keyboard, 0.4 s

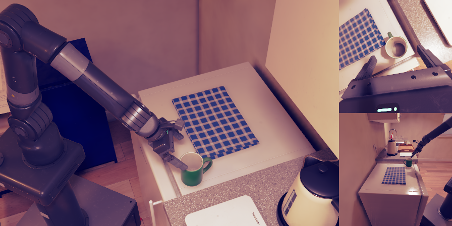R -11 1031 779, 57 82 4, 8 0 -100, 110. Camera 2038, -3 74 68, 100 5 0

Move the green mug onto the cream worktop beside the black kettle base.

> d21 f52
